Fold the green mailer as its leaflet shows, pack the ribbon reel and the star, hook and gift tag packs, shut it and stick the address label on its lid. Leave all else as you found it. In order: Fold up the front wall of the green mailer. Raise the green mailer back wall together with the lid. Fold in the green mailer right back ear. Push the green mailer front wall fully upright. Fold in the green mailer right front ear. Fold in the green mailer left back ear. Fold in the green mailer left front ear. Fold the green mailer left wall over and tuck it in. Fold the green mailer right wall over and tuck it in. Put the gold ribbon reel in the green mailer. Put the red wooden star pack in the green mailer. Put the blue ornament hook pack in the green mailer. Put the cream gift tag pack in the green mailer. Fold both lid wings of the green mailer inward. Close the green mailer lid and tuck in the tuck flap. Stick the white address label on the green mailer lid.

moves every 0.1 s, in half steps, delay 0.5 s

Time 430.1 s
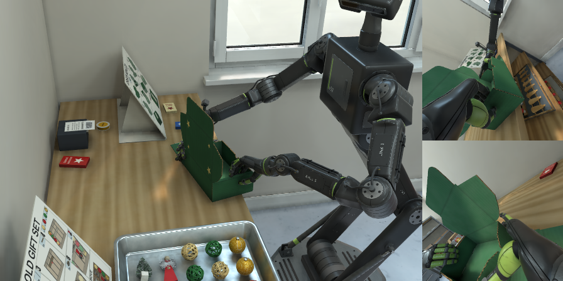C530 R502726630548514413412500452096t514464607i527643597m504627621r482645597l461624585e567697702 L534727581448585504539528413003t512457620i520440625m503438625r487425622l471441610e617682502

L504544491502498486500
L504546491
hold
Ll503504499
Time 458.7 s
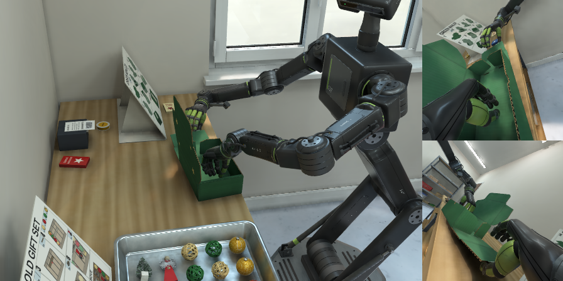C530 R493728667482565426485424437063t515508624i521585625m504586625r487586622l472588610e572693714 L515731597497600504562505422005t515464625i521446626m504444626r487444622l472441610e578662520

L503512496t507458475i498522488m501511494
L504512496t505470485i498514493m501507497
L504514496m500507496
L504516494t506472484i497516492m500508496
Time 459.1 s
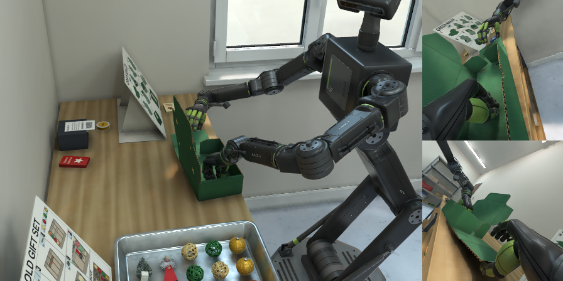C530 R493728667482565426485424437063t515508624i521585625m504586625r487586622l472588610e572693714 L515736597497600504563505423000t514461625i521451625m504449625r487449621l472447610e578665521

Rt500501501 L504518494t507470482i498518490m500509495
hold
Li497517491
Rt500502500 Lt508466478i497520489m502510495
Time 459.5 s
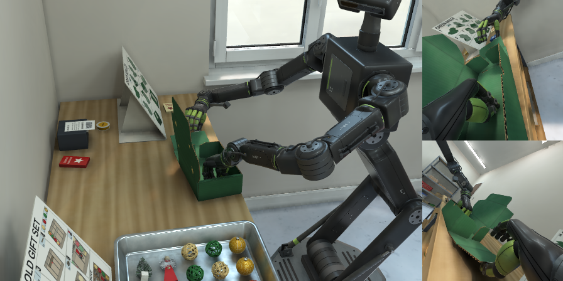C530 R493728667482565426485424437063t515507624i521585625m504586625r487586622l472588610e572693714 L515738597497600504564505423000t513454622i522452625m505451624r487449621l472447610e578666521

R501496497
R501486493
R498474487498500501500 Lt507475485i498515492m502507496
R499462480 Lt506476487i498514493m502507497
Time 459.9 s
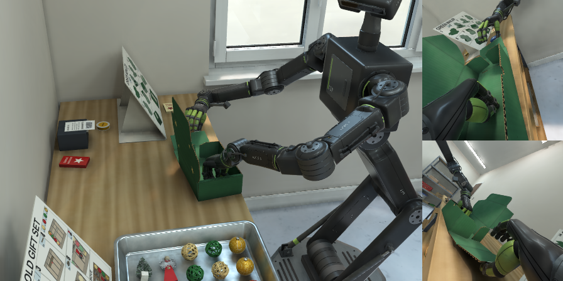C530 R493728667482565426485424437063t515507625i521585625m504586625r487586622l472588610e572693714 L515738597496600505563506423000t513453622i521452624m503451624r487449621l472447610e578667522

R501452475 Lt507475486i498515493
R504450473500496500500 Lt507472483i498517491m502509496
R505450470502494499500 Lt507475485i498515492m502508496
R505452466503494501500 Lt507476486
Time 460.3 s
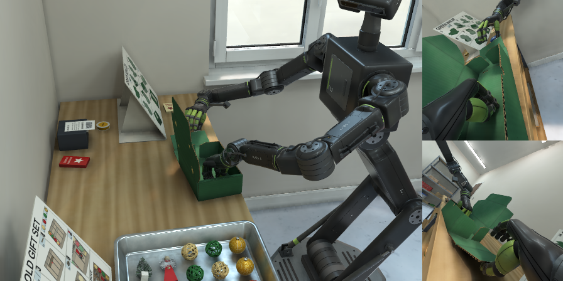C530 R493727666482565426485424437062t515508625i521585625m504586625r487586622l472588610e572693714 L515738597496600505563506423000t513451621i521453624m503452624r487449621l472447610e578667522

R508456462503492501500 Lt507473483i498517491m502509496
R510458457504490500500 Lt507469480i497519490m501510495
R510460453506490499500t500503499e485484501 Lt508468478i497520489
R511464450506490499500 Lt507470481i498518490
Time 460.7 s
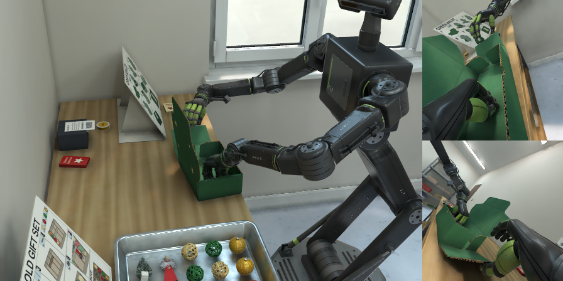C530 R493718662483564425486423437063t515508625i521585625m504586625r487586622l472588610e573693717 L515738597496600505563506423000t512451621i521453624m503451624r487449621l472447610e579667522

R512470449504490500500 Lt507477487i498514493m503507497
R513476446504490500500
R513482446506490499500 Lt507476486i498515492
R516488443506488499500 Lt507472482i497517490m501510495
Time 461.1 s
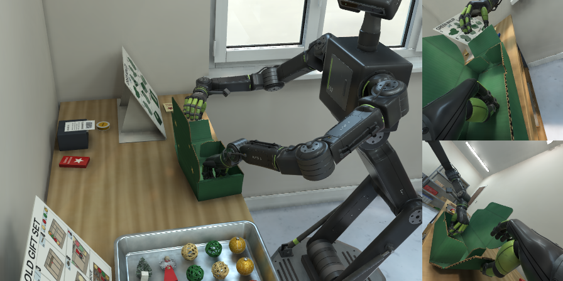C530 R494709654488567426489425434063t515507625i521585625m504586625r487586622l472588610e572691718 L515738597496600505563506423000t513451621i521453624m504451624r487449621l472447610e579667522

R519492444506488499500t500501501 Lt507470480i497519490
R519498444507488501500e478494479 Lt507469479i497519489
R518504442507488501500
R519514444509486500500 Lt508470480
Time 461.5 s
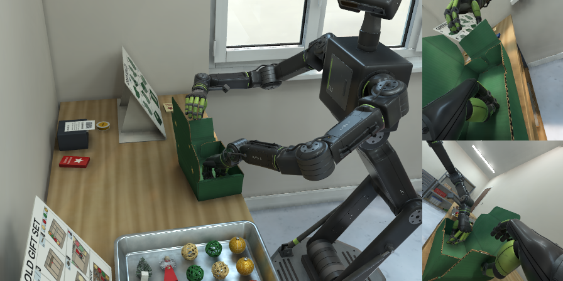C530 R497703644493570429494428430062t515509624i521585625m504586625r487586622l472588610e569688716 L515738597496600505564506423000t513450621i522453624m504451624r487450621l472447610e579667522

R518520446509484500500
R514520457507488501500t500499500
R512518470505492502500 Lt507475484i498517491m503508496
R509510482503496501500
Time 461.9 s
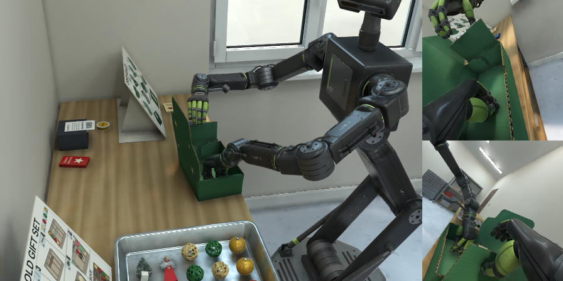C530 R500702632500574432500432426061t515509624i521585625m504586625r487586622l472588610e564688712 L515738597496600505563506423000t513449620i521454624m502451624r487450621l472447610e578667522

Rt501503500 Lt507472482i498518490m502509496
Lt507471480i498519489m501511494
R501500497
Rt501503500 Lt508473482i498518490m503509495
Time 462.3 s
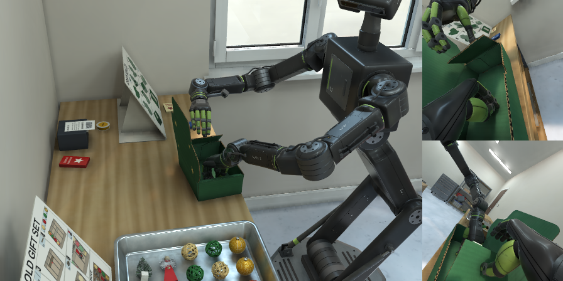C530 R504705622506578437508437423063t515507625i521585625m504586625r487586622l472588610e560687705 L515738597496600505563506423000t513448620i521454624m502452623r487450621l472447610e578667522

R502498499 Lt508472481i498519490m502510495
R497496513498502501500
R492494529496504502500
R488492551496506504500
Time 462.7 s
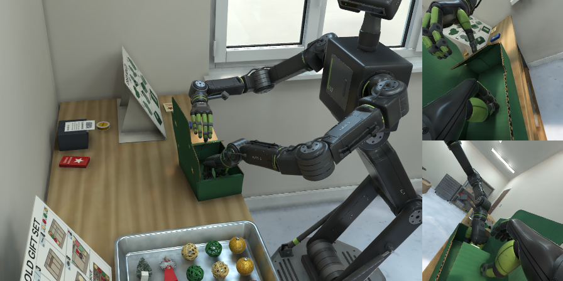C530 R505707620507579439510438422064t514507624i521585625m504586625r487586622l472588610e560688704 L515738597496600505563506423000t513447620i521453624m502451624r487450621l472447610e578667522

R486492570495510507500 Li497519489
R484496575495512507500t501499500e522494545
R484498575496514509500t501498500
R483498573497516513500
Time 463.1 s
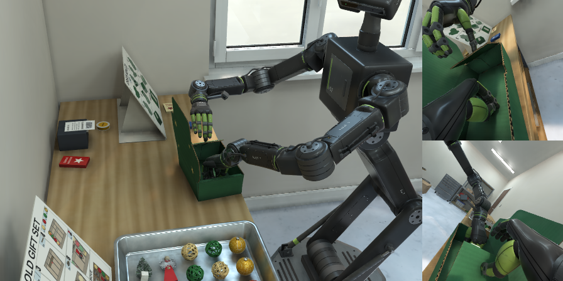C530 R504706621507579438510438422061t515510624i521585625m504586625r487586622l472588610e560688705 L515738597496600505564506423000t515449621i522454624m506450624r487450621l472447610e579667522

R485496572499518516500
R489500572502518517500t499499500
R492506569504518521500
R496508554505514518500
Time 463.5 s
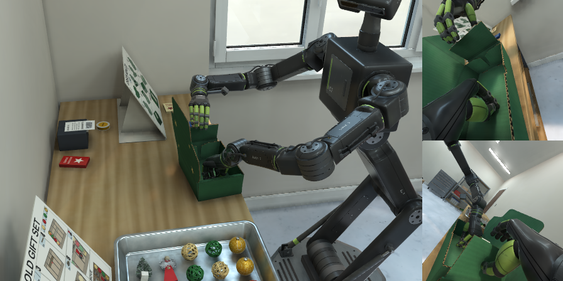C530 R500705634499576435507436424061t515510624i521585625m504586625r487586622l472588610e564687712 L515738597496600505564506423000t515449621i522454624m507450624r487450621l472447610e578667522

R498508537505510513500
R500504518502504508500
hold
R501498497
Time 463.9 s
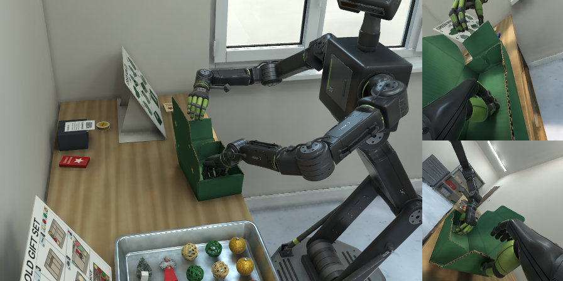C530 R497705651482575436504436423062t516509624i521585625m504586625r487586622l472588609e571687722 L515738597496600505564506423000t515449621i522454624m507450624r487450621l472447610e579667521

hold
Rt500508500i500508500m500508500r500508500l500509497
Rt500523500i500507500m500514500r500513500l501510496
Rt500525500i500507500r500512500l500510496
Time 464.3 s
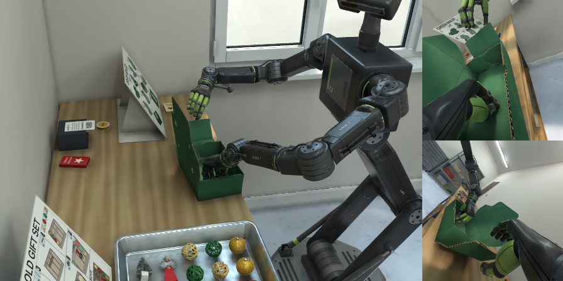C530 R495707660470574440505438422063t515508624i521585625m504586625r487586622l472588609e577687726 L515738597496600505564506423000t515449621i522454624m507450624r487450621l472447610e579667521

Rt500521500i500505500r500509500l499508496
Ri500504500r500506500
Ri500504500
Ri500504500
hold
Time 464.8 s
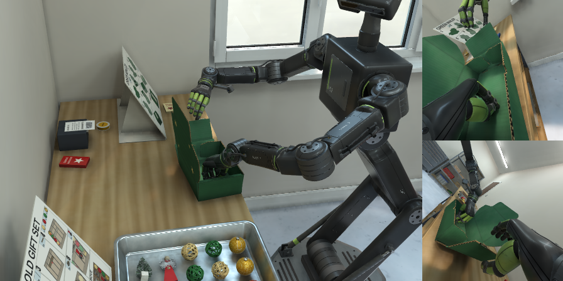C530 R495707660470574439505438422061t515516625i521591625m504593625r487593622l473594607e577687726 L515738597496600505564506423000t515449621i522454624m507450624r487450621l472447610e578667521

hold
hold
R500500509e500492504
R496502520498502501500
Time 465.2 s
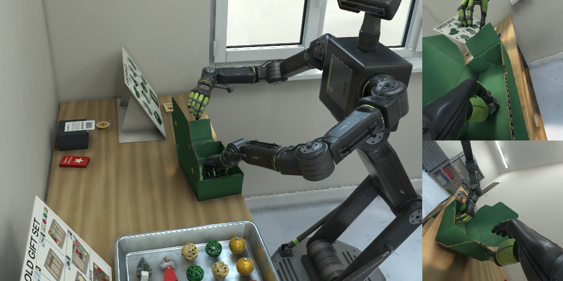C530 R495707660470574439505438422047t515537625i521598625m504599625r487603622l472599605e577687726 L515738597496600505564506423000t515449621i522454624m507450624r487450621l472447610e578667521

R494504532
R494512541496500502500
R493520544
R495528538495500503500
R494534528495500503500
R497542517496498500500
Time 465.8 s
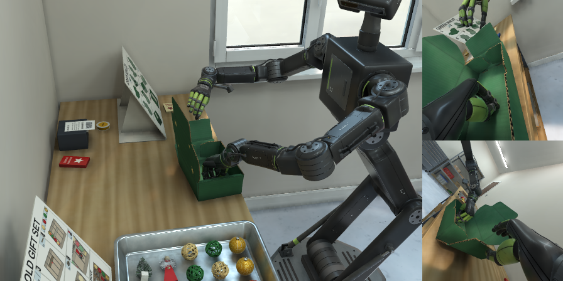C530 R494708662469573439505437422048t515537625i521600625m504599625r487603622l472600605e577686727 L515738597496600505564506423000t515449621i522454624m507450624r487450621l472447610e579667522

R499544503496498500500
R504540487498498501500
R508524471500496500500
R512504461503496501500
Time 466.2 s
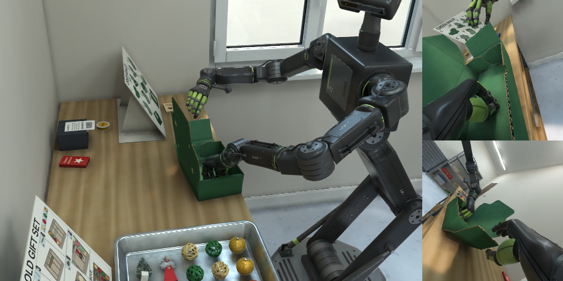C530 R493712672468571437506435424048t515537625i521600625m504599625r487603622l472600605e577687726 L515738597496600505564506423000t515449621i522454624m507450624r487450621l472447610e579667522

R513488455504496503500e504502504
R513480455504494504500
R508476453505494506500
R506476450504494509500i499501500
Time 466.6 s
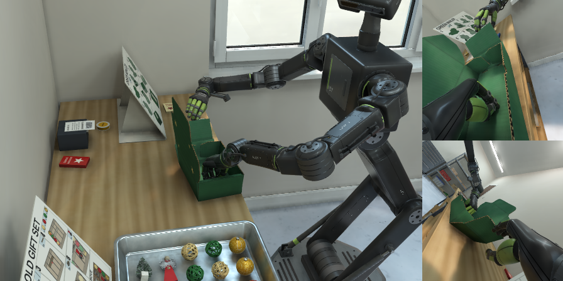C530 R492721673469568434507432427048t515537625i521600625m504599625r487603622l472600605e575690721 L515738597496600505564506423000t515449621i522454624m507450624r487450621l472447610e579667522

R507480452504494509500
R510486453504494507500i499502499
R511492452503494505500
R513498451503494505500i501502499
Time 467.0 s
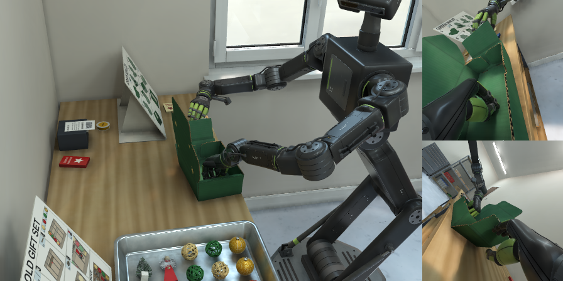C530 R495720664470569434511434426048t515537625i521599626m504599625r487603622l472600605e576691721 L515738597496600505564506423000t515449621i522454624m507450624r487450621l472447610e579667522

R513502451501494506500i502501499e496506488
R514508453501496506500i503499500
R514516457503494505500i503497501
R514522461504492503500i502496502
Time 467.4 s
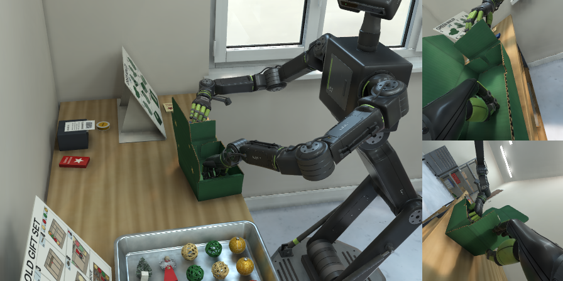C530 R496717654469570435518438424048t515537625i520600626m504599625r487603622l472600604e575692719 L515738597496600505564506423000t515449621i522454624m507450624r487450621l472447610e579667522

R512528467504492500500i501493503
R509534473505494502500i500494502
R506524481514496506500i499498501
R504508489522498509500i498503499
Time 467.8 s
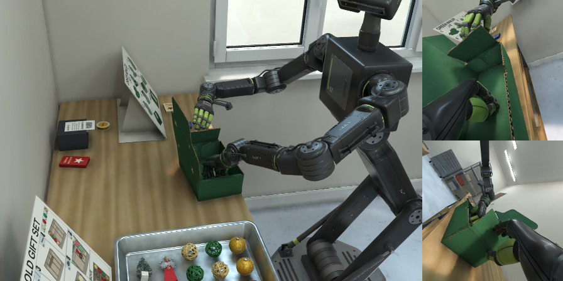C530 R498718644468569435524439424049t515537625i521601624m504599625r487603622l472601604e574694717 L515738597496600505564506423000t515449621i522454624m507450624r487450621l472447610e578667522

R504500494525500510500i498508497
R503500496526500512500i499508497
R502498495526500512500i501508497
R502498495525500510500i504504498
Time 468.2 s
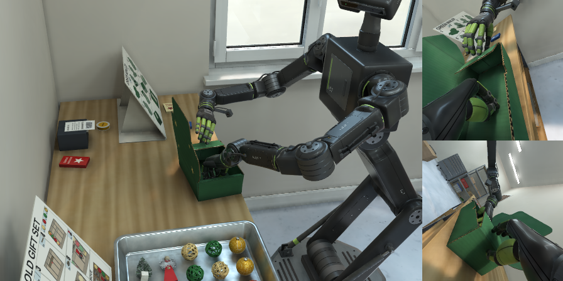C530 R501724637471570435528442424046t515537625i522596627m504599625r487603622l472601604e573696712 L515738597496600505564506423000t515449621i522454624m507450624r487450621l472447610e578667522

R504500494521500507500i506498500
R503500496516500505500i506490503e491484509
Ri506487504
R502500499503500501500i504491504
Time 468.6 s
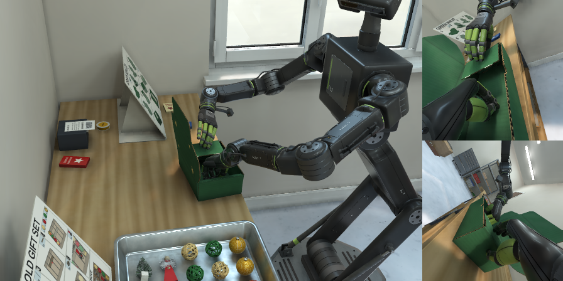C530 R501725636466578448533458416049t515537625i519602624m504599625r487603622l472601604e572693714 L515738597496600505564506423000t515449621i522454624m507450624r487450621l472447610e578667522

Ri501492503
Ri496492502
Ri493492501
Ri494497500m500493500r500494500l500494503
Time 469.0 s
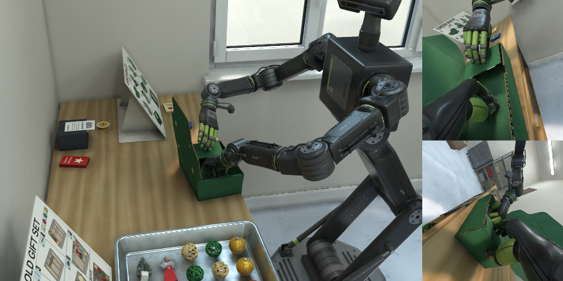C530 R501725636461583460535473410050t515537625i522605623m504599625r487603622l472601604e570690717 L515738597496600505564506423000t515449621i522454624m507450624r487450621l472447610e578667522

Ri499490501m500483500r500483502l497492504
Ri502481502m499487502r500481502l496483506
Rm498490503r500484500l497483505
Rm499491503r500490499l498483504
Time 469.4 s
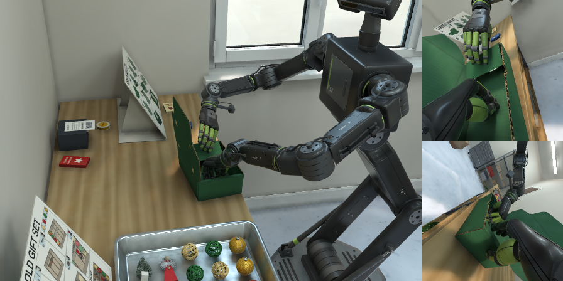C530 R501725635461584461534474410048t515537625i524599626m504599625r487603622l472601604e570689717 L515738597496600505564506423000t515449621i522454624m507450624r487450621l472447610e578667522

Rm500488501r500494498l500484502
Rt501502498m501486499
Rt500500498m501485498l501494500
Rt500499498m501485497l501497499
